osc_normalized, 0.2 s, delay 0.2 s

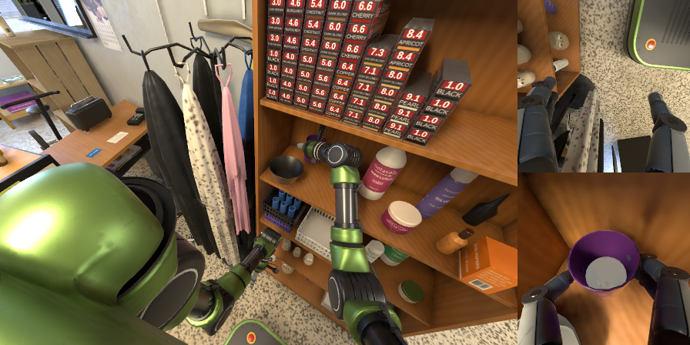R 729 220 1130, 80 29 -53, 34 -94 0, 63, tips 0 -39 145, 12 41 147, -12 41 147. L 364 222 604, 0 0 -100, -100 0 0, 126, tips 0 75 145, 12 -74 147, -12 -74 147. Camera 101 49 1598, 58 41 -71, 58 -82 0

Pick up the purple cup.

[-0.054, -0.058, 0.010, 0.000, 0.000, 0.024, 0.23, 0.000, 0.000, 0.000, 0.000, 0.000, 0.000, 0.000, 0.000, 0.000, 0.000, 0.000, 0.000, 0.000, 0.000, 0.000, -1.00, 0.000, 0.000, 0.000, 0.000, 0.000, 0.000, 0.000, 0.000, 0.000]
